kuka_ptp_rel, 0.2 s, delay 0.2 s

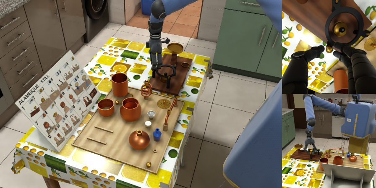R joints 120 24 -135 97 -56 23 11, 822 -172 110, -1 0 -100, -85 52 1, 27, tips 0 -25 177, 15 24 178, -15 25 178. Torso joints 580. Base. Camera -27 792 1046, 52 -53 -67, -71 -71 0

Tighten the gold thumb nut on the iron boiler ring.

PTP_REL {A1 -0.49, A2 0.29, A3 0.92, A4 -0.32, A5 -1.05, A6 -0.14, A7 -18.60}
GRIP(27.7)
